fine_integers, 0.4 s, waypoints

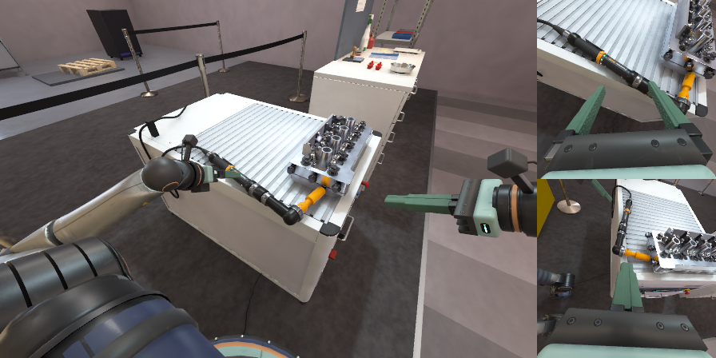R 457 -19 268, 19 78 -59, 98 -12 16, 0. L 409 406 161, 75 13 -65, 38 -88 27, 80. Camera 109 46 562, 62 40 -68, 55 -84 0
45727,-1900,26768,-17611,-16924,-10454,0,40921,40568,16103,26848,7294,12796,8000

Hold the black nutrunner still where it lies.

48647,1637,22639,-18169,-16100,-11142,15,45702,39294,12943,26569,10770,12299,8000
